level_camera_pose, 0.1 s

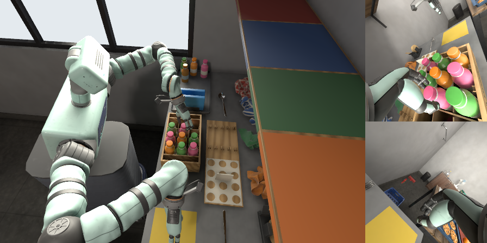R -16 704 124, -1 99 -13, -8 -13 -99, 11, tips 13 27 105, 18 51 105, 3 52 105. L 10 733 576, 1 100 -1, -65 1 76, 42, tips 13 -12 105, 17 -67 106, 3 -66 105. Base. Camera 1645, 1 77 63, 100 -1 0
R496676281499599487492487401011t500500500i500500500m500500500 L503683394501600499435501576042t500500500i500500500m500500500 B500500500

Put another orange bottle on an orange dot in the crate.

R496676281499599487492486401011i500500499 L503679394m500499500
